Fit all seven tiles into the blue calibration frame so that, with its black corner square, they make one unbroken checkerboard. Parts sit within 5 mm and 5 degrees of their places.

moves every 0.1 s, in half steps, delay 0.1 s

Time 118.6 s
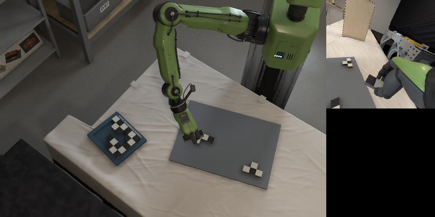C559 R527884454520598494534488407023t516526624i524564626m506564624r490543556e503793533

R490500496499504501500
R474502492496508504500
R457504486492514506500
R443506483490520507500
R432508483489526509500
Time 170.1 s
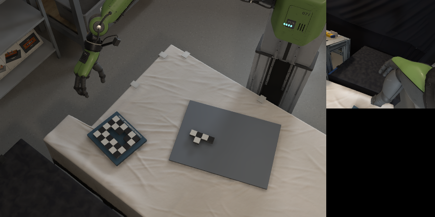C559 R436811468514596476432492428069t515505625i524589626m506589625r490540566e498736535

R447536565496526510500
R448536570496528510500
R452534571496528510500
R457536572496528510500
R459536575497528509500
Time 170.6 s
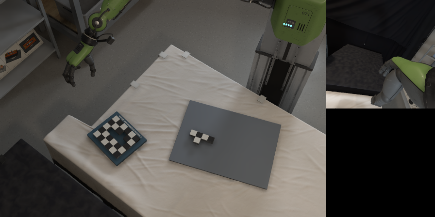C559 R423820485500596471418484445069t515505625i524589626m506589625r490540566e497744544

R464536577496528507500
R468536581496528507500
R472538582496528507500
R476538584496528507500
R479538584494530506500
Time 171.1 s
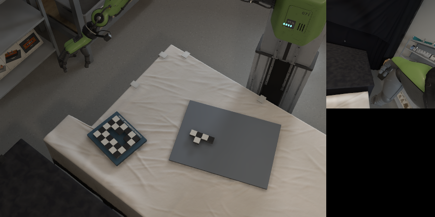C559 R413830505486594469408476469069t515505625i524589626m506589625r490540566e498753555

R484540585494530506500
R486540585497530506500
R489538585497532506500
R493536583496532507500
R498538579496532507500
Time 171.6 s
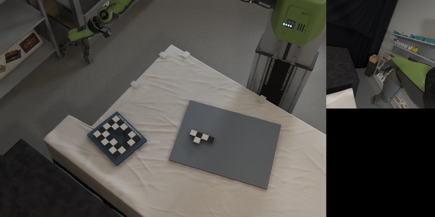C559 R409840528473592471405471496069t515505625i524589626m506589625r490540566e501763566

R502538575496532507500
R505538572494532506500
R507536566494532506500
R509536565497532506500
R512534559497534506500
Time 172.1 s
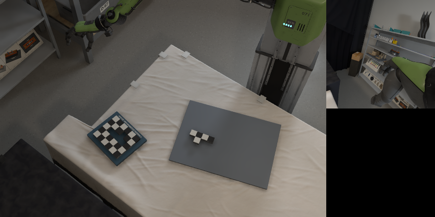C559 R410850548460589476409466524069t515505625i524589626m506589625r490540566e506775573

R513532552496534507500
R512530542494532506500
R510530535496532504500
R513530527496532504500
R517530520494532503500
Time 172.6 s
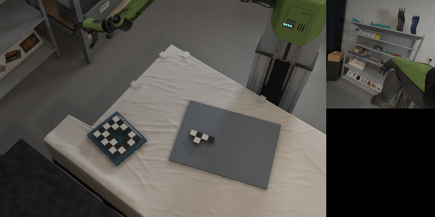C559 R413859561450586486422463551069t515505625i524589626m506589625r490540566e511787576

R517530511493532501500
R521530504492532500500
R525532497492532500500
R527534493491532497500
R527532484491532497500
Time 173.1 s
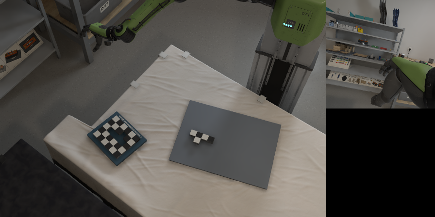C559 R418867563447584496441467574069t515505625i524589626m506589625r490540566e515798572

R528528477490532496500
R530526470489532497500
R531526466487532496500
R535526459487530496500
R539528452487530493500
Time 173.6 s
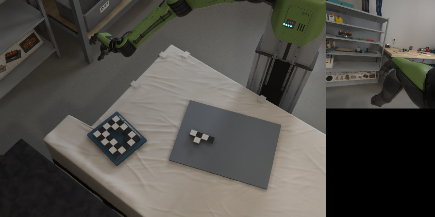C559 R425875557449586503464476590069t515505625i524589626m506589625r490540566e517808562

R545530446487528493500
R548532440486528492500
R551532435487524490500
R552532430487522490500
R552530428486520492500
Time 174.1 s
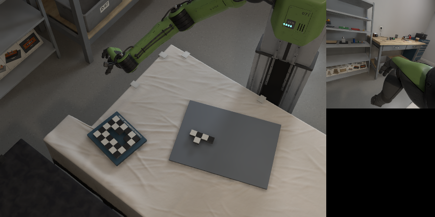C559 R437883542456589504487489599069t515505625i524589626m506589625r490540566e519816549

R552528428486520494500
R553526426487520493500
R556524426487518493500
R559524429490516493500
R563526433491514492500
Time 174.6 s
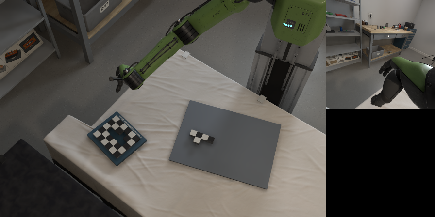C559 R451890523462592501505501600069t515505625i524589626m506589625r490540566e523821537

R565526437493514490500
R566528442494514489500
R569530444494512489500
R575532447496508487500
R578530453499508487500
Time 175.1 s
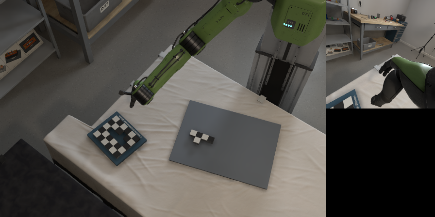C559 R468897507470595500518506598069t515505625i524589626m506589625r490540566e529826526

R578526456500508486500
R576526457500506486500
R578526456500506486500
R580524459500506486500
R582522460500504486500
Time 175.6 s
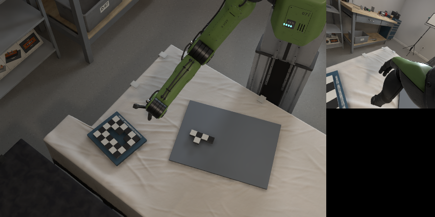C559 R489905495481598500524504597069t515505625i524589626m506589625r490540566e537830518

R583524464500502486500
R583524464503504486500
R576520468503504486500
R568516471501502487500
R554514480501500490500
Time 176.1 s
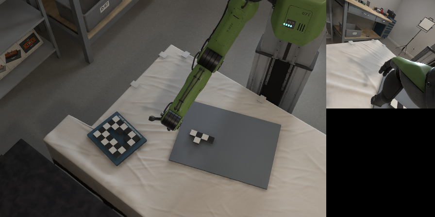C559 R510910485493600502528500596069t515505625i524589626m506589625r490540566e546833511

R538508487501500493500
R521504493
hold
hold
hold
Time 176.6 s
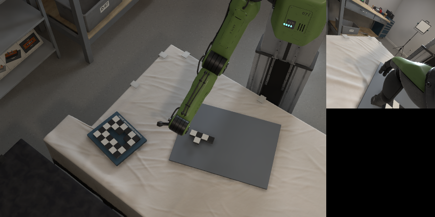C559 R519912483499600503528497596069t515505625i524589626m506589625r490540566e550834508

B499500500
B492500498
B478500493
B462500488
B450501485
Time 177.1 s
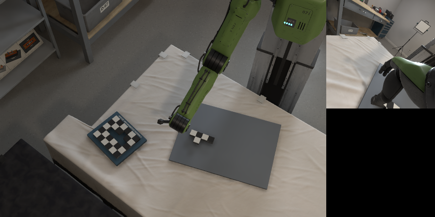C559 R520912488499600504529497596069t515505625i524589626m506589625r490540566e551833512

B443501483
B441501483
B444501484
B453501486
B466500490
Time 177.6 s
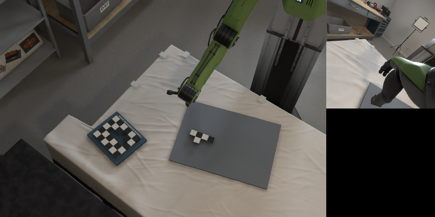C559 R531912521499600503535498594069t515505625i524589626m506589625r490540566e563833542

B481500496
B493500502
B499500513
R499502496 B499500527
B496500541
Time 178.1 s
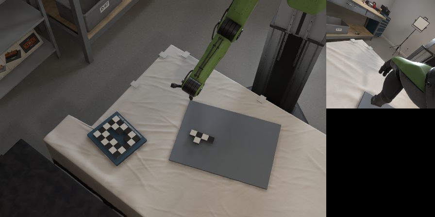C559 R535912526499600503534497594069t515505625i524589626m506589625r490540566e568833551

B494500553
R504498501 B493500563
B493500571
B492499576
R500500497 B491499579
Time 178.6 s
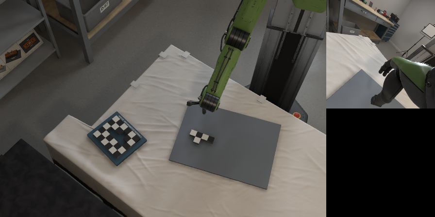C559 R549912507498600503513497599069t515505625i524589626m506589625r490540566e574833539

B491499578
B492499575
B493500570
B493500562
B494500553
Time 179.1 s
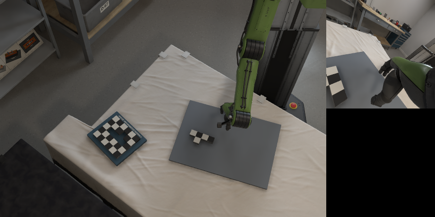C559 R571912487498600502486497599069t515505625i524589626m506589625r490540566e587833524

R499500501 B496500541
B497500528
B498500514
R497500500
hold
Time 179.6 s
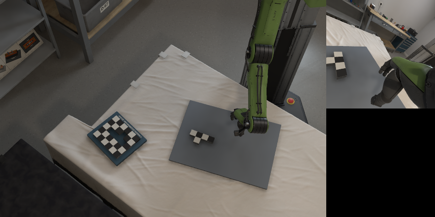C559 R581912481497600502475497597069t515505625i524589626m506589625r490540566e594834519

R500500500
hold
hold
hold
B502500502
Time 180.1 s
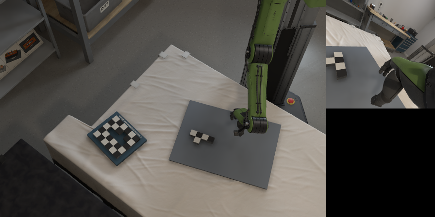C559 R581912481497600502475497597069t515505625i524589626m506589625r490540566e594834519

B511500509
B526500521
B541501533
B552502542
B557502547
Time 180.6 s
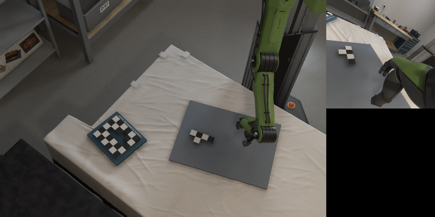C559 R589912465497600501469498595069t515505625i524589626m506589625r490540566e598834507

B557502545
B551502541
B539501532
B524501519
B509500505
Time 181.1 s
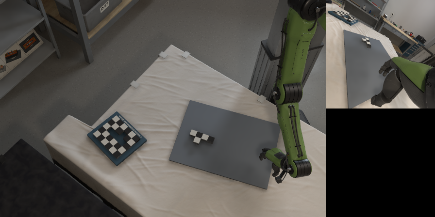C559 R610912432497600502455497589069t515505625i524589626m506589625r490540566e614834474

B503500492
B503500480
B507500469
R501502496 B510500459
B512500449
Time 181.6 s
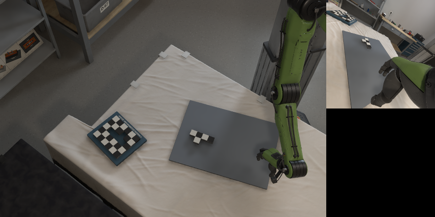C559 R605912433497600501461497592069t515505625i524589626m506589625r490540566e613834472

B514500440
R497500503 B516499433
B518499426
B518499422
B519499419
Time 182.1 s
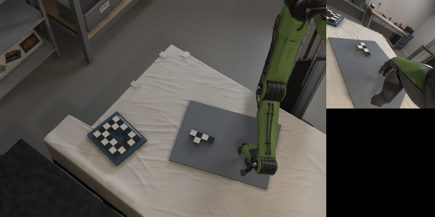C559 R582912439497600502483497598069t515505625i524589626m506589625r490540566e600834475

B520499416
B520499416
R499500501 B520499417
B519499420
B518499424
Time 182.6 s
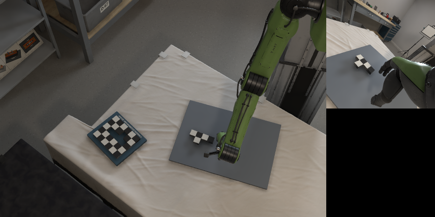C559 R558912455498600503512497599069t515505625i524589626m506589625r490540566e585834484

B516499431
B515499439
B513499448
B510499458
R501498499 B507500468
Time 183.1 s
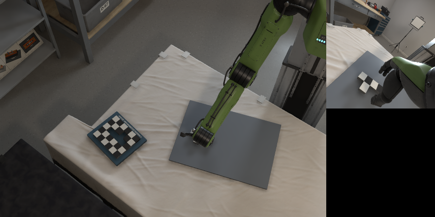C559 R542912471499600503534497594069t515505625i524589626m506589625r490540566e576834494

B505500480
B503500491
R501500499
R501500499
hold
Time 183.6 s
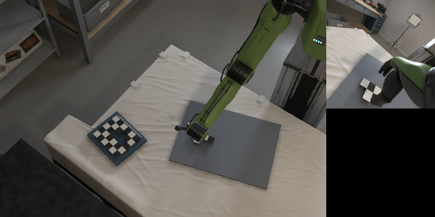C559 R539912475499600503539497592069t515505625i524589626m506589625r490540566e573834497

hold
R499496499 B500500500
R499494496
R499492493
R499492493
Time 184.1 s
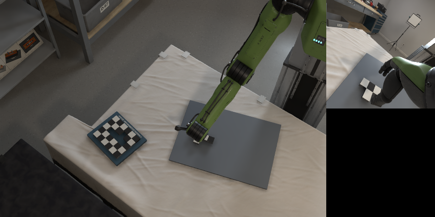C559 R539911474499600503539497592069t515505625i524589626m506589625r490540566e573834497

hold
hold
hold
R501504499
R501518499e501518501
R501534499e501538501
